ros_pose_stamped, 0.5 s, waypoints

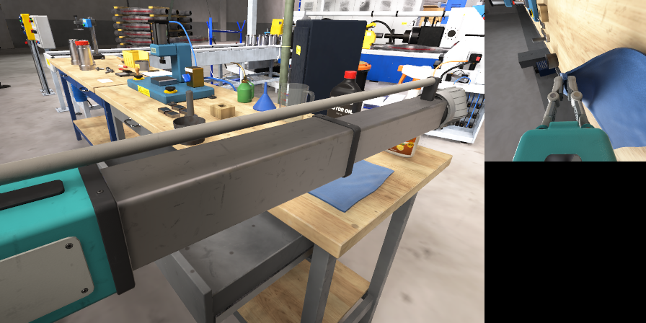R 146 -1046 1032, 90 20 -39, -38 -9 -92, 4. Camera -212 -296 1277, 68 -58 -45, -64 -77 2
pose: {position: {x: 0.1463, y: -1.0464, z: 1.0321}, orientation: {x: -0.650, y: 0.522, z: -0.346, w: 0.430}}
gripper: {position: 0.0043}

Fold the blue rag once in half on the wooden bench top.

pose: {position: {x: 0.0903, y: -1.0620, z: 0.9723}, orientation: {x: -0.718, y: 0.577, z: -0.243, w: 0.305}}
gripper: {position: 0.0000}
